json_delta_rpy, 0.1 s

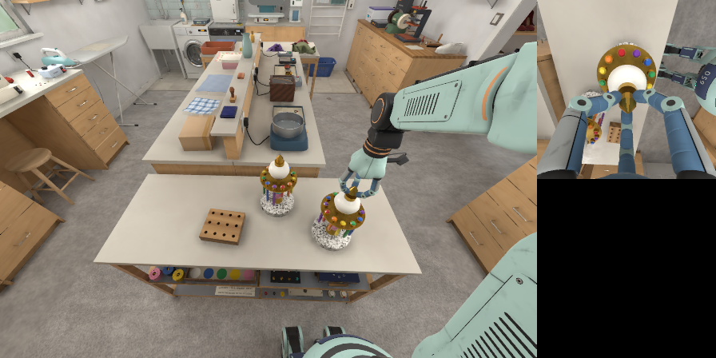R 406 -52 293, -1 0 -100, -90 44 1, 21, tips 0 -16 146, 16 10 146, -17 10 147. Base. Camera 51 210 742, 66 0 -75, 0 -100 0

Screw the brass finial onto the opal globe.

{"arm": {"position": {"x": -0.1, "y": 0.0, "z": -2.0}, "grip": 0.04, "thumb": {"thumb_x": 0.0, "thumb_y": -1.2, "thumb_z": 1.0}}}
